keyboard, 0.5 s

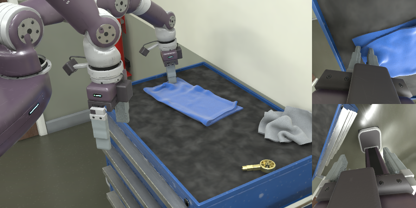R -120 483 754, 0 100 0, -30 0 -95, 94. L 15 688 1398, 8 100 2, 13 1 -99, 20. Camera 708, -3 49 87, 100 6 0

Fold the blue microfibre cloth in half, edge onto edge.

L> d1 s7 x13
